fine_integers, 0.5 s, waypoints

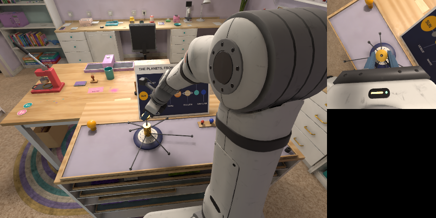R 504 162 174, 23 45 -87, 89 -45 0, 34. Base. Camera 6 140 658, 73 -8 -67, -11 -99 0
50446,16162,17416,-23830,-14629,-6393,3445,0,0,0

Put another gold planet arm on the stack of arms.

50450,16270,16159,-23831,-14622,-6392,8,-2,1,1
